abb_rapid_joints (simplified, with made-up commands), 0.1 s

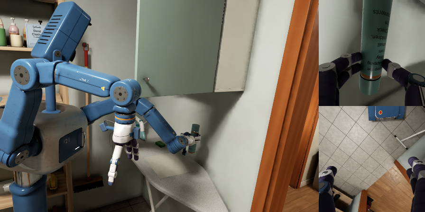R joints 161 0 79 0 -81 -90, 547 -225 1242, 0 0 -100, 0 100 0, 126, tips 0 -75 146, 12 74 147, -12 74 147. L joints 123 -4 76 -90 -76 44, 685 419 1118, 23 96 -13, -97 23 -1, 34, tips 0 26 145, 12 -25 146, -12 -26 147. Torso joints 741. Camera 800 -769 1601, -26 93 -26, 96 29 7
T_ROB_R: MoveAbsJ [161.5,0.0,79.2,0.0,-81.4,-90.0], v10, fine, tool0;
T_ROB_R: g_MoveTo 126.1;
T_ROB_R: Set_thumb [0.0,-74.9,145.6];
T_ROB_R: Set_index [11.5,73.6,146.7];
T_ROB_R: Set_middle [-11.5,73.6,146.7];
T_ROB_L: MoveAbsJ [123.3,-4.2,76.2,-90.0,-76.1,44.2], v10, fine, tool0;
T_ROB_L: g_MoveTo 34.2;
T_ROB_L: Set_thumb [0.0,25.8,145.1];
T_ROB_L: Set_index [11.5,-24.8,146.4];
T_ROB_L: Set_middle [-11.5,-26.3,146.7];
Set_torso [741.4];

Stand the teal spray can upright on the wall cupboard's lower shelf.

T_ROB_R: MoveAbsJ [161.6,0.0,79.4,0.0,-81.3,-90.0], v10, fine, tool0;
T_ROB_L: MoveAbsJ [134.5,-6.6,88.0,-91.1,-72.6,45.1], v500, fine, tool0;
T_ROB_L: g_MoveTo 19.4;
T_ROB_L: Set_thumb [0.0,10.6,139.8];
T_ROB_L: Set_index [11.5,-12.7,143.3];
T_ROB_L: Set_middle [-11.5,-13.9,142.9];
